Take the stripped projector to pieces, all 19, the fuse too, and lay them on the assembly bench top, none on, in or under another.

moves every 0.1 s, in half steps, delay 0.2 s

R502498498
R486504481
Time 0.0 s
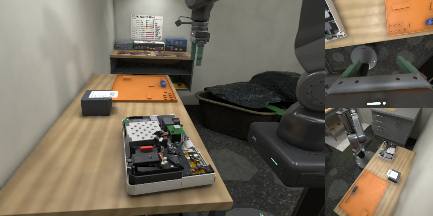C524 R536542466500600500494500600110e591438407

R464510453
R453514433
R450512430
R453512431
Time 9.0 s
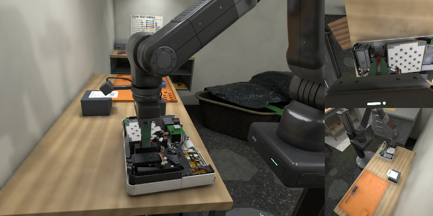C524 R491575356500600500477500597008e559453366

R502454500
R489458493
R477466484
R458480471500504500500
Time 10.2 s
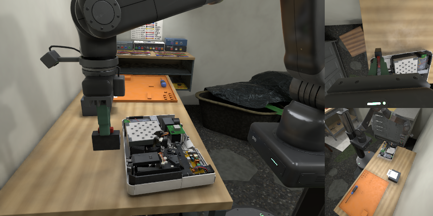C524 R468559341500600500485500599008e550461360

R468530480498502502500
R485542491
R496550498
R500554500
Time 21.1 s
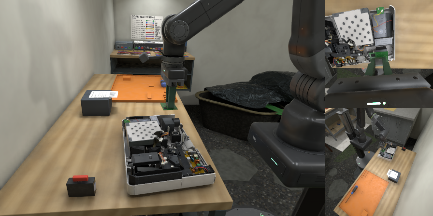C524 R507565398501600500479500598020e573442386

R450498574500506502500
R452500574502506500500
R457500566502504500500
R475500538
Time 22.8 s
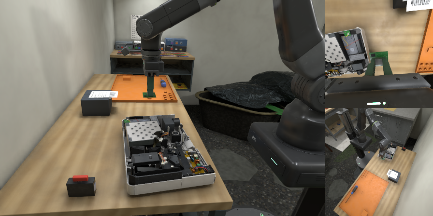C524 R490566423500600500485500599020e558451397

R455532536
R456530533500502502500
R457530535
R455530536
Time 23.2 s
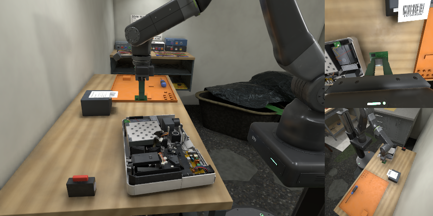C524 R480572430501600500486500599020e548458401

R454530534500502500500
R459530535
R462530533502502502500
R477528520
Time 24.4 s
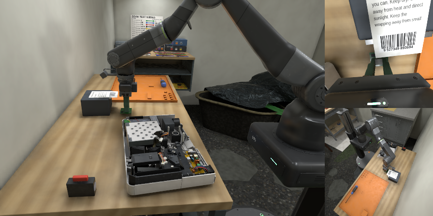C524 R464593443500600500488500599020e531479409

hold
R502500498
R502502498
R500504500
R500504500
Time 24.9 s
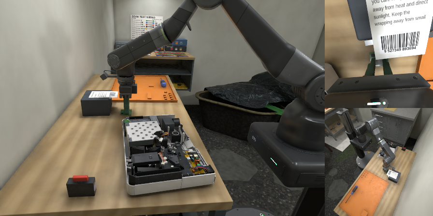C524 R464594442500600500488500599020e531480409

hold
hold
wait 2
R502500498
R502502498
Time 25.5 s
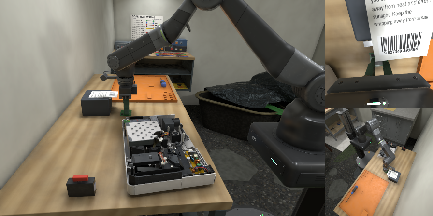C524 R464595442500600500488500599020e530480410

hold
hold
R502500500500500500514
hold
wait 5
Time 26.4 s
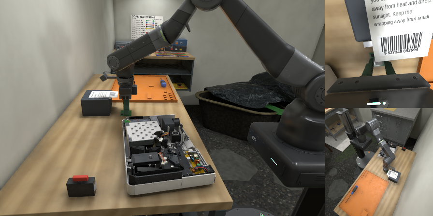C524 R464595443500600500488500599030e530481410

hold
R502478498
R502458498500500500504
R502450498
R502450498500500500506
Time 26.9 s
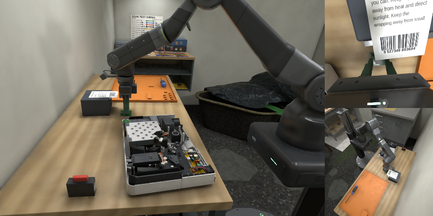C524 R463592443500600500488500599034e531480410

R500450498
R500450496
R509456487
R520462478
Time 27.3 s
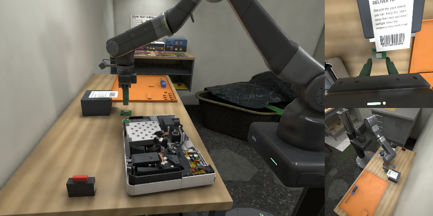C524 R463582442500600500488500599040e534475409

R528462474
R532466471500500500503
R545478462500498500500
R556490451500496500506
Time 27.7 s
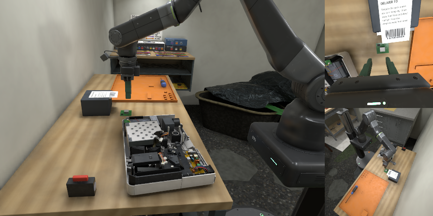C524 R467574439500600500488500599040e539468406

R564494443500496500500
R564496441500496500509
R564498445500494500500
R562502447500494498503
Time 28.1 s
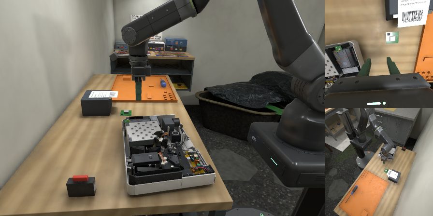C524 R480571427500600500486500599049e548459400

R562502447498496498500
R564502447498496500503
R564500445500496500500
R560500445500496500503
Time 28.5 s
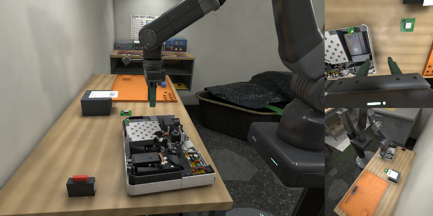C524 R491572417500600500482500598052e557451395

R560500445500494500500
R558500447
R538498467
R513498489
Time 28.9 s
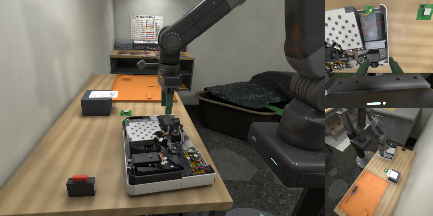C524 R507572404500600500478499598058e566446389

hold
hold
hold
R502500500500498500500
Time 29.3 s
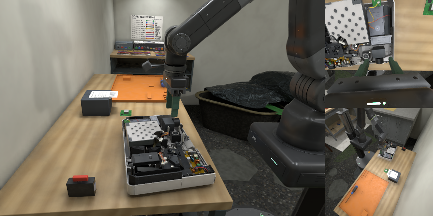C524 R509572401500600500478500598058e569444387

R502508500
R502520498
R500532498
R500538498
R502540498
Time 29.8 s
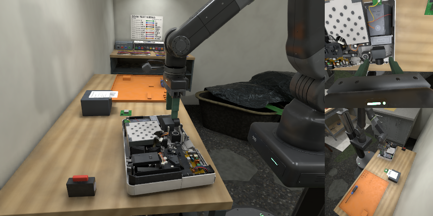C524 R509575401500600500478500597058e567445387

R502536500
R500526500
R500510500
hold
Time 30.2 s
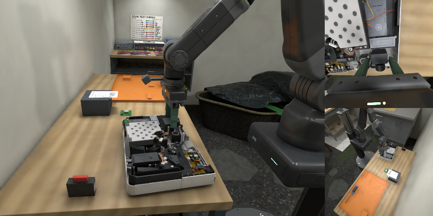C524 R509583401500600500478500597058e561449386

hold
hold
hold
R502500502
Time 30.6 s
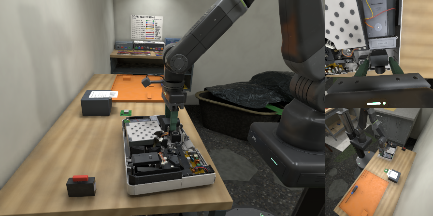C524 R509585401500600500478500597058e560450386

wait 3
R502498500500500500460
R502498500500500500460
R502498500500500500460
hold
R502498500500500500490
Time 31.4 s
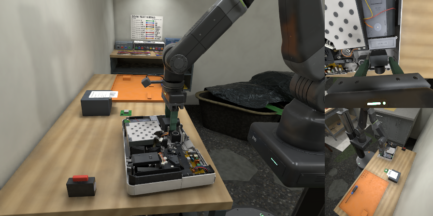C524 R509585401500600500478500597058e559450386

R502498500500500500490
R502498500500500500490
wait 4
R502494498
R502490498
R502486498
R502490498
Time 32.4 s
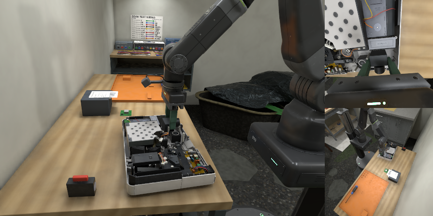C524 R509584401500600500478500597046e560450386

hold
hold
hold
R502474502
R504452502
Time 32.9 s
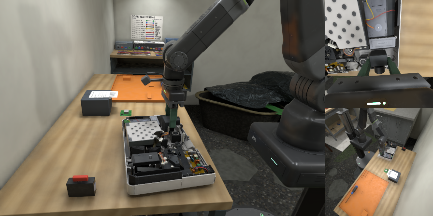C524 R509583400500600500478500597046e561449386

R504442502
R500444502
R489452507
R473464514
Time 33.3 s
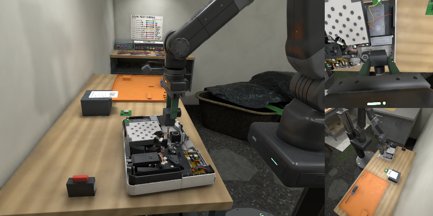C524 R509575401500600500478500597046e567445387

R454480524500502500500
R438490531500506500500
R433496535500506500500
R433496535500506500500
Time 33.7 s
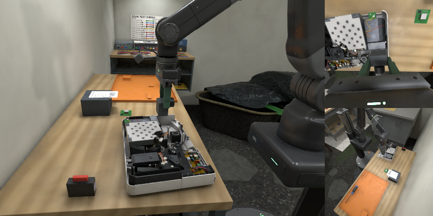C524 R501567405500600500479500598046e568445388

R433496535500506502500
R434496533500506502500
R436498533500506502500
R436498533500506500500
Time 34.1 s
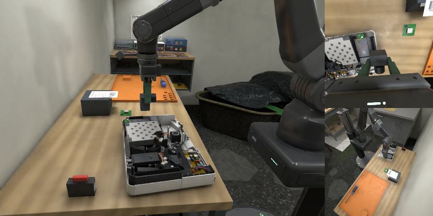C524 R486566412501600500483500599046e558451392

R436498533500504500500
R440500533500504502500
R452512526500504502500
R467528517
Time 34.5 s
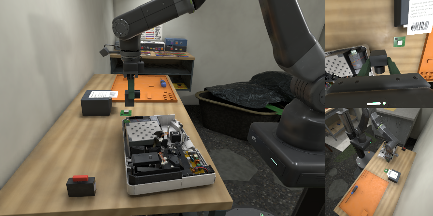C524 R471566420501600500487500599046e548458396

R485544507
R496554500
R500560498
R500560498
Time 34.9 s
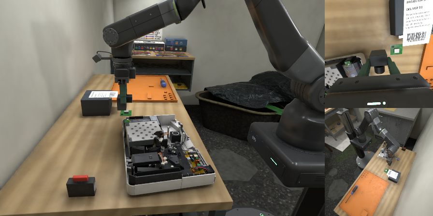C524 R465574423500600500489500599046e540466398

R500548498
R500534498
R502516500
hold
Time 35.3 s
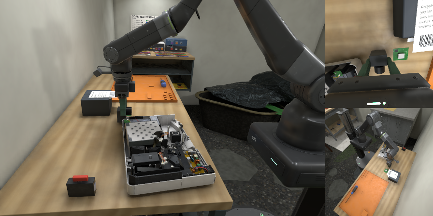C524 R464586423500600500489500599046e535472398

R502498500
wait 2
R500502498
R500504498
R500508498
R500512498
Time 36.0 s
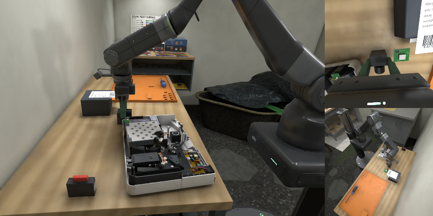C524 R464588423500600500489500599046e534473398

R500516498
R502518498
hold
hold
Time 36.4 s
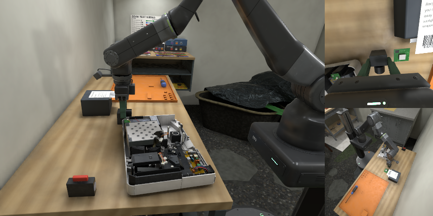C524 R464588423500600500489500599046e534473398

R502514498
R502510500
R502504500
R502500500
R502498500
hold
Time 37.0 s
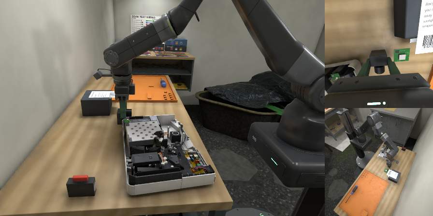C524 R464588423500600500489500599046e534473398

hold
R502500500500500500514
hold
hold
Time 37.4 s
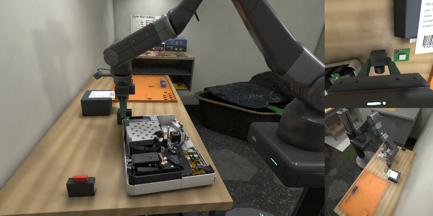C524 R464588423500600500489500599046e534473399

hold
hold
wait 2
R504468500
R504438502
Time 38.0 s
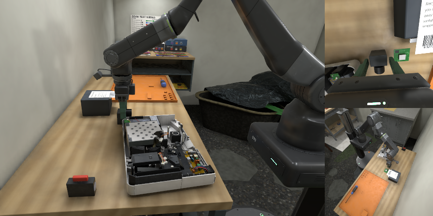C524 R464588423500600500489500599060e534473399

R504428502
R506436500
R517446489
R534456475500500500496
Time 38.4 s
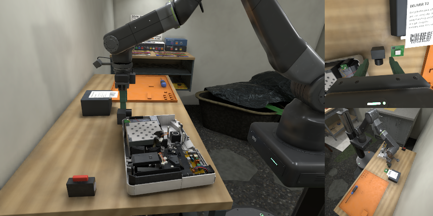C524 R465576423500600500489500599060e538468398

R549476464500498500500
R557496457500496500492
R559504453500494500500
R561504455500494500497
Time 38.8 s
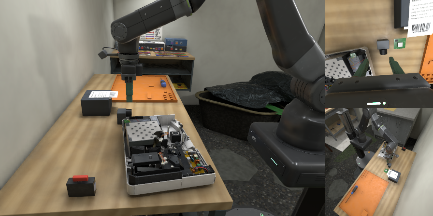C524 R473569418500600500488500599055e546460396

R565502455500496500500
R565504455500496500496
R565504455500496500500
R565506457500496498496
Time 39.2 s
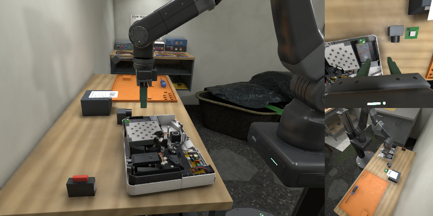C524 R486570408500600500484500599045e555453391

R565506457500494498500
R563506457500494500497
R563502453500496500500
R561502453500496500500
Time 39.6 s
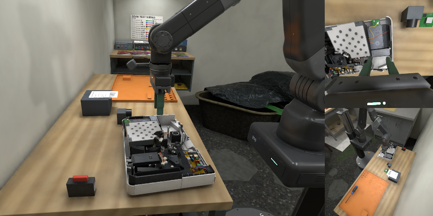C524 R500571398500600500480500598038e563448386

R549512464
R534524477
R519532488
R510532495
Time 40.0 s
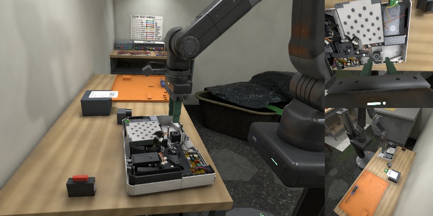C524 R512574390500600501478499597038e570444382

R504520500
hold
hold
hold
